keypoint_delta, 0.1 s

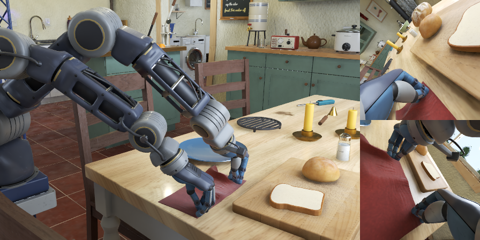R 44 411 722, 2 100 6, 99 -1 -13, 0, tips 10 42 102, 18 39 104, 3 43 104, -10 38 102. L 153 411 864, 1 100 0, -69 1 -73, 0, tips 11 -41 103, 18 -38 104, 4 -40 104, -11 -38 102. Camera 423, 0 27 96, 100 0 0

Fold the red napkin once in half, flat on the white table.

R500501499499500501499500501t506522487i498485492m501493497r500500500 L499501500496500495502500502t505473484i497516491m500509496
